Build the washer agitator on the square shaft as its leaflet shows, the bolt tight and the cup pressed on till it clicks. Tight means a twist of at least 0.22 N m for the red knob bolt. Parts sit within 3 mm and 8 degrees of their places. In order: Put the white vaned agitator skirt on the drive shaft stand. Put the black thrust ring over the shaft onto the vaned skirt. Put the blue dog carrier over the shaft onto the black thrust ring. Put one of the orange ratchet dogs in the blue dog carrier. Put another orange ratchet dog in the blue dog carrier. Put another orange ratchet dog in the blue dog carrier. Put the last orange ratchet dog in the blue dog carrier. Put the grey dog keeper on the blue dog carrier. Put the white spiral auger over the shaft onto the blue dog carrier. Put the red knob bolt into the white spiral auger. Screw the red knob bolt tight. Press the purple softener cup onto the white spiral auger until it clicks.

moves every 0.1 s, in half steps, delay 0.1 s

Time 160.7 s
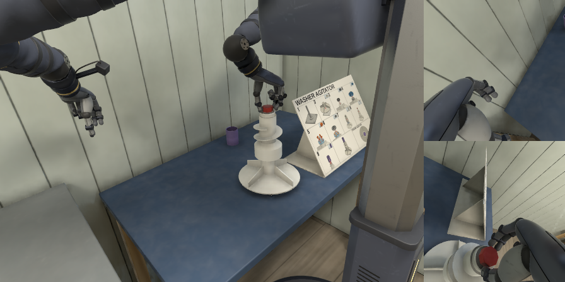C527 R538574454500600500595500532034t515519624i524568626m507567626r490541566l479539559e560495497 L408566424500600500519500402067t515495624i524412625m506412625r490460566l478461559e431494327

R500500500500500500500i500499500m500494500
Rm500494499
R499500498500502500500t500509499i499494498m500496498
R497502500500534500500t502523495i498487496m499490495r500500497l501501498e512500505
R497502500500574500500t503536488i498481493m499484491
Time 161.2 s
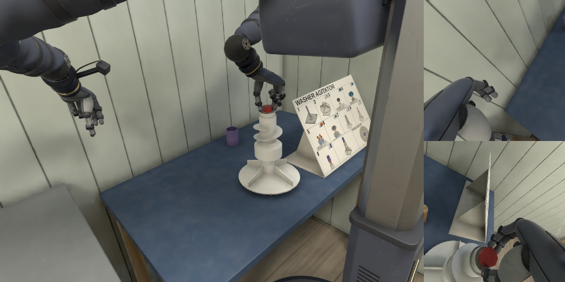C527 R538574454500600500595500530029t515520624i524565625m507562626r490541566l479539559e561495497 L408566424500600500519500402067t515495624i524412625m506412625r490460566l478461559e431494327

R498502501500598500500t504536488i497480493m499482491r500500497l501501497
R501502502500604500500t505536487i497479493m499481491r500500497l501500498
R501502502501604502500l500500498e577506519
R503502503500604500500t508536487r500500497l500500498
R503502503500604500500t510537487r500500497l500500498
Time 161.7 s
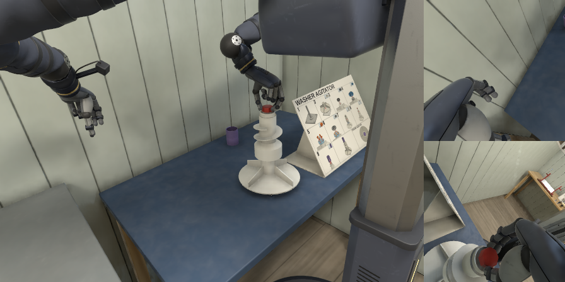C527 R538574453500600500584500446026t511522624i524563625m508562625r490541561l479539555e579498502 L408566424500600500519500402067t515495624i524412625m506412625r490460566l478461559e431493327

R504502505500602500500
R505502506500588500500t511537486r500501497l500501498e586496506
R506502508500572500500
R508502506500562500500
R508502506500558500500t513537486m497480490r500501498l500501499
